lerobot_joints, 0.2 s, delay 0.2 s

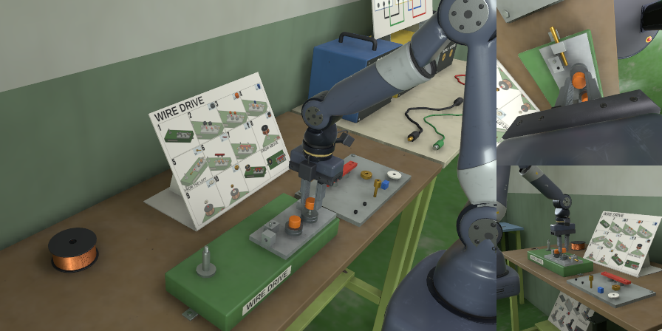R joints -4 25 105 0 50 93, 424 26 115, 0 -1 -100, -100 -3 0, 25. Torso joints 530. Base. Camera -40 824 719, 55 -67 -49, -76 -65 4
{"j1.pos": -4.2, "j2.pos": 25.0, "j3.pos": 105.0, "j4.pos": -0.4, "j5.pos": 50.1, "j6.pos": 92.9, "grip.pos": 22, "t1.pos": 530.0, "forward.pos": 0.0, "left.pos": 0.0, "turn_left.pos": 0.0}

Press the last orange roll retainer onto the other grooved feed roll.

{"j1.pos": -4.1, "j2.pos": 25.7, "j3.pos": 105.3, "j4.pos": -0.4, "j5.pos": 49.2, "j6.pos": 92.8, "grip.pos": 0, "t1.pos": 530.0, "forward.pos": 0.1, "left.pos": 0.1, "turn_left.pos": 0.0}
